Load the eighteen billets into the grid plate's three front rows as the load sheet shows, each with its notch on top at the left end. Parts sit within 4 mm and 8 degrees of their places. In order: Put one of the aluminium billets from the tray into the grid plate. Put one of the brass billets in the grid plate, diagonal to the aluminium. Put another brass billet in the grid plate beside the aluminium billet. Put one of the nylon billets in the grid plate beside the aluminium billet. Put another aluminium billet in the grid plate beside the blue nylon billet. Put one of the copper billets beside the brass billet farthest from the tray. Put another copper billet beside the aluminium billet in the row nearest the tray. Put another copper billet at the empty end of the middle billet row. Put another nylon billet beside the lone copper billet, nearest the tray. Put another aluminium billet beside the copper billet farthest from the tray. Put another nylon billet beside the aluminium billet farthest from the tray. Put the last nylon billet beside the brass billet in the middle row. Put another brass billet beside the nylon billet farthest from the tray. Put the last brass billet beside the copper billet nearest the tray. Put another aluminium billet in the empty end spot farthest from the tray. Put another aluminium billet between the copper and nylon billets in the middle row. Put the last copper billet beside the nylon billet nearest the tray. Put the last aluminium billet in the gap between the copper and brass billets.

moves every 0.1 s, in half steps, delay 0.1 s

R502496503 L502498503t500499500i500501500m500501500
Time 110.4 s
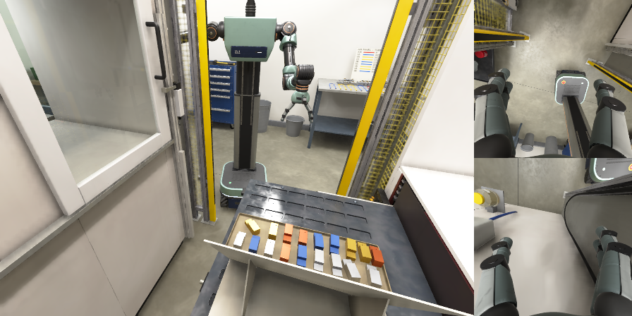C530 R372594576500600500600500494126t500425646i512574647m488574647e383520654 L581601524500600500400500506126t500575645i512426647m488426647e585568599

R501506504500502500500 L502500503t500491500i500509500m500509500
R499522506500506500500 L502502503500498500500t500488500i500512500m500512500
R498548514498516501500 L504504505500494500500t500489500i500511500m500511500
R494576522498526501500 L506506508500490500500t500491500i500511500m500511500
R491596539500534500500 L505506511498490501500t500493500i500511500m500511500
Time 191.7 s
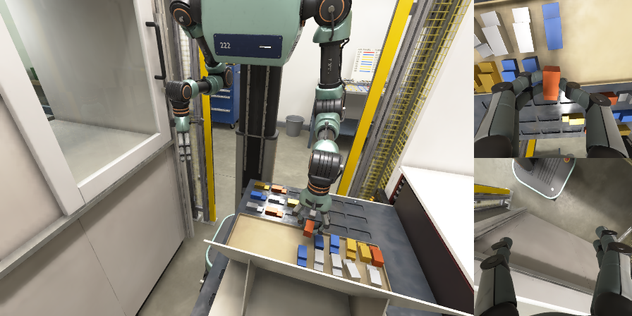C530 R448607448500600500521500402126t500425646i512574647m488574647e482550520 L566635375500600499420501560020t500516644i512479646m488479646e590561447

L599496551500574500500
L601498550500576500500
L602498552500578500500
L602496552502578499500
L602496552502578499500
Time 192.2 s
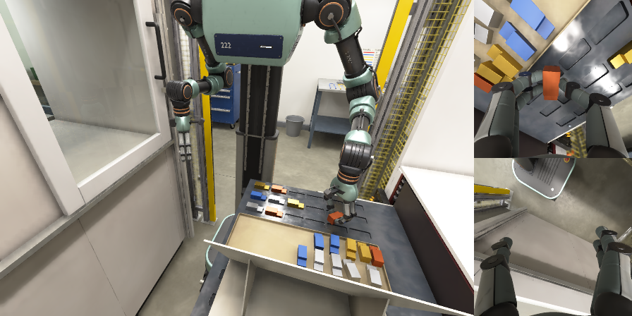C530 R449607448500600500521500402126t500425646i512574647m488574647e482550520 L594635389500600499480501598020t500516644i512479646m488479646e622543453

L595498549500574500500
L587498545500568500500
L565504534500552500500
L541518522500532497500
L521528512500518497500
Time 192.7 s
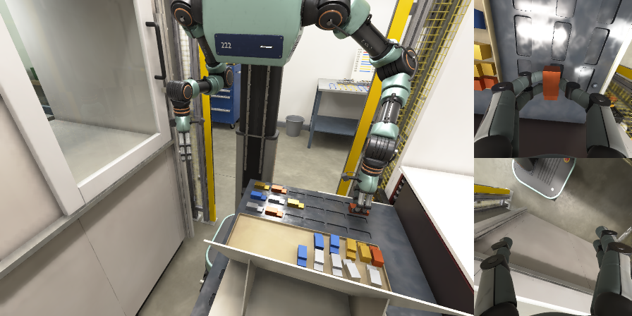C530 R449607448500600500521500402126t500425646i512574647m488574647e482550520 L612637398500600499527501596020t500516644i512479646m488479646e637525451

L506530505
L501524502
L498516501
L498508501
L498502501
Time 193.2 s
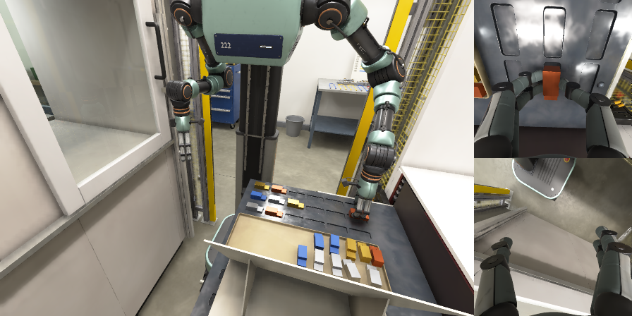C530 R449607448500600500521500402126t500425646i512574647m488574647e482550520 L613644399500600500530500595020t500516644i512479646m488479646e632532454

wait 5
L497496500
hold
hold
hold
L496504501
L494512502
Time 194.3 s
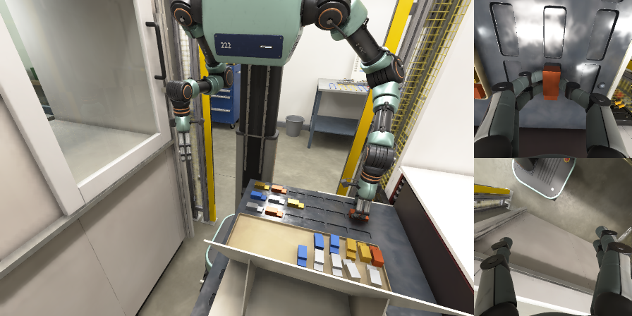C530 R449607448500600500521500402126t500425646i512574647m488574647e482550520 L613645398500600500530500595020t500516644i512479646m488479646e631533454

L497512502500502500500
L498508501t500479490
L498504501
hold
hold
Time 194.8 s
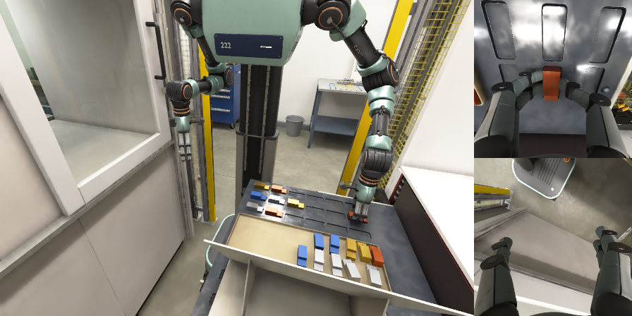C530 R449607448500600500521500402126t500425646i512574647m488574647e482550520 L613647398500600500531500595020t500516644i512479646m488480646e629535455

L498500501t500489496i500509497m500510497
Lt500501500i500501500m500501500
L497498500t500501500i500498500m500499500
L498494497t500502500i500497500m500497500
L498482497
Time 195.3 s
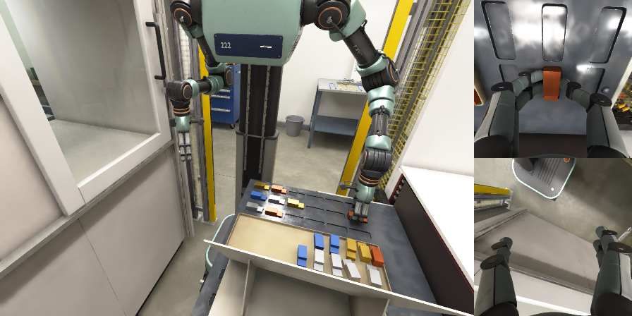C530 R449607448500600500521500402126t500425646i512574647m488574647e482550520 L613647398500600500531500595023t500518644i512478646m488478646e629535455

L499466498
L497456500t500500499i500501500m500501500
L496456501t500503500i500501500m500501500
L485466493500508500500t500505501m500500501
L469478481501520502500i500500501m500499500
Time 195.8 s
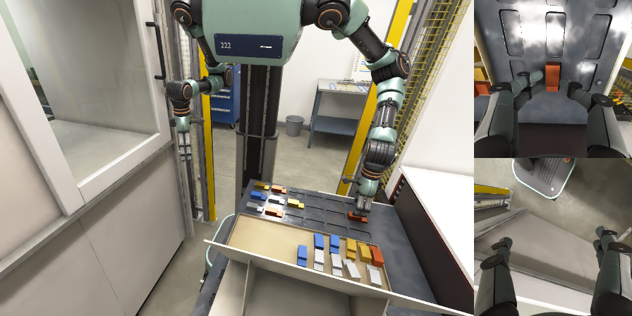C530 R449607448500600500521500402126t500425646i512574647m488574647e482550520 L612638398500600500532500595026t500520644i512477646m488477646e636526452

L442488461500540500500t500503501m500499500
L418496446500558500500t500502501i500499501
L400498432500570500500
L392498428500576500500
L388498426499580498500
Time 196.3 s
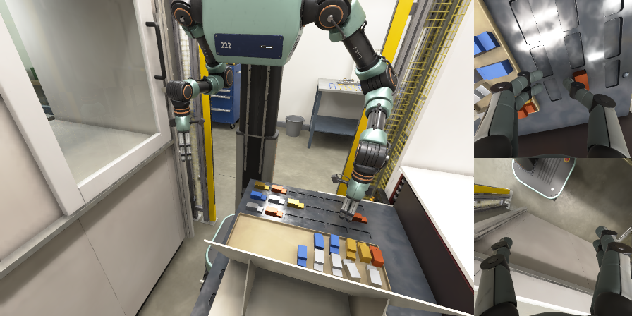C530 R449607448499600500521500402126t500425646i512574647m488574647e482550520 L593636384499600500572501569031t500525646i512476647m488476646e618547450

L387498424499580498500
L390498424499580498500
L392498428500580500500
L403498435500572500500
L418498446499558498500
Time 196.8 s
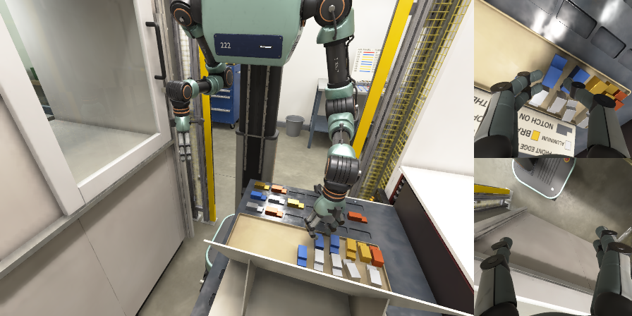C530 R449607448500600500521500402126t500425646i512574647m488574647e482550520 L563636364499600500600501501032t500525646i512476647m488476646e585563436

L442502461499542498500
L466506478500526500500
L486508491498512501500
L496508498498504501500
L500506503
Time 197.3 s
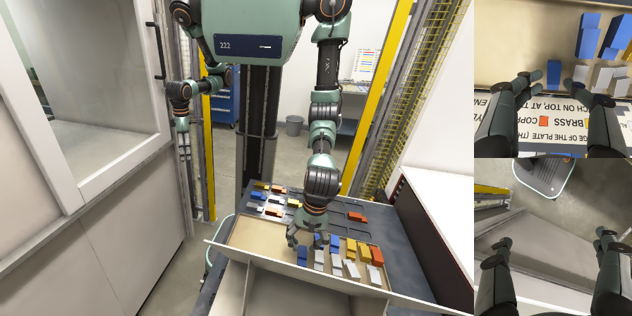C530 R449607448500600500521500402126t500425646i512574647m488574647e482550520 L551638356500600500596500473032t500525646i512476647m488476646e575563430

hold
L500500503
L501500502
hold
hold
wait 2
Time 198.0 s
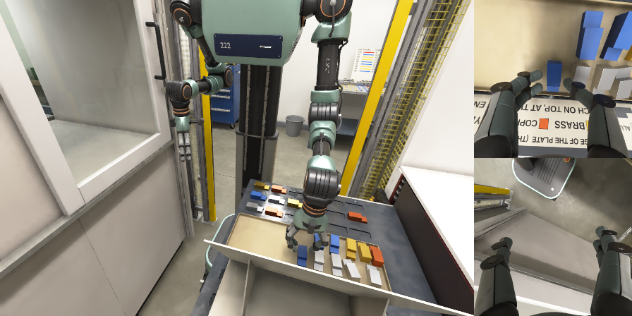C530 R449607448500600500521500402126t500425646i512574647m488574647e482550520 L552639356500600500596500473032t500525646i512476647m488476646e575563430

hold
L501498502
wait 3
L502514503
L504528505
L500526503
L498516501
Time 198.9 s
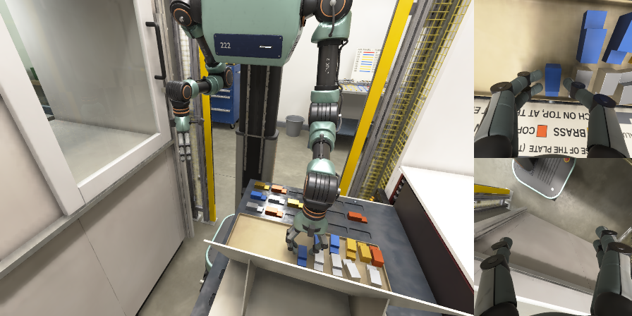C530 R449607448500600500521500402126t500425646i512574647m488574647e482550520 L552644356500600500596500473032t500525646i512476647m488476646e575563429

L498508501
hold
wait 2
Lt500494500i500506500m500504501
Lm500504501
Lt500494500i500506500m500505500
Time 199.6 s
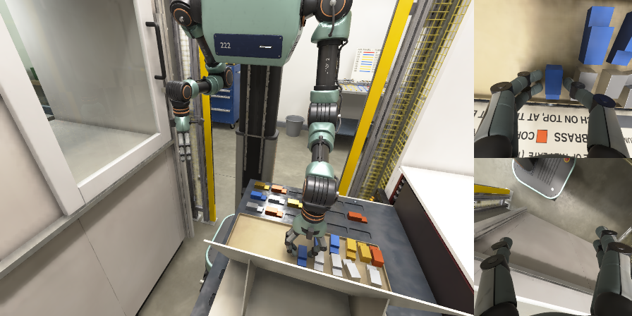C530 R449607448500600500521500402126t500425646i512574647m488574647e482550520 L552645356500600500596500473025t500521646i512480647m488478647e574563429

Lt500498500i500502500m500506500
Lt500492497i500507498m500506498
Lt500485494i500512495m500511496
L500490503t500482492i500514494m500512495
L500476503t500485493i500513495
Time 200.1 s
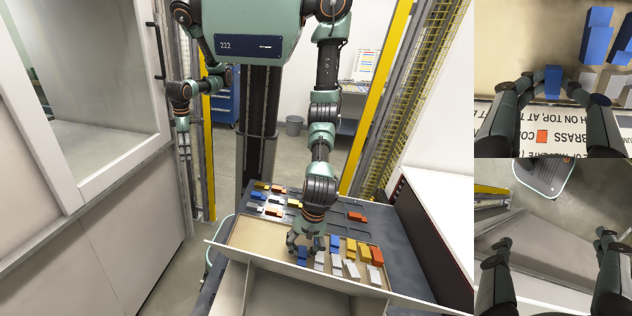C530 R449607448500600500521500402126t500425646i512574647m488574647e482550520 L552645356500600500596500473021t500519645i512482647m488481647e574563429

L500464500t500484494
L500458500t500483493i500514495m500513495
L506462505502494499500t500482493i500515495m500514495
L517476510502486499500
L539488519500470500500
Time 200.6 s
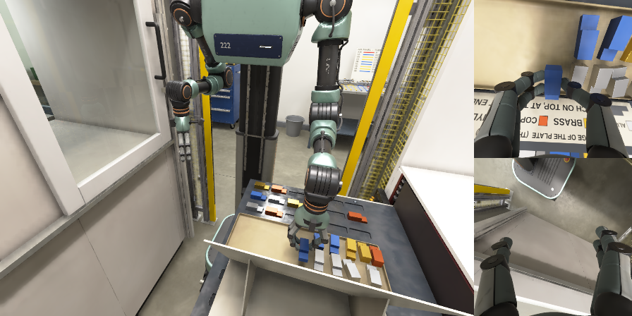C530 R449607448500600500521500402126t500425646i512574647m488574647e482550520 L553635357500600500597500477020t500518645i512482647m488482646e577563431

L566494529500450500500
L584498537500436500500
L596498543500426500500
L600498546498422501500
L600498546500420500500
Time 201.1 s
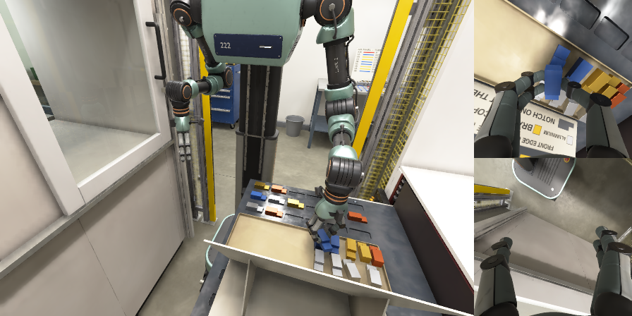C530 R449607448500600500521500402126t500425646i512574647m488574647e482550520 L573635366500600500595500531020t500518645i512482647m488482646e602557440

L596498543500422500500
L599498544500422500500
L595498542500424500500
L582498537500434500500
L564506530500448500500
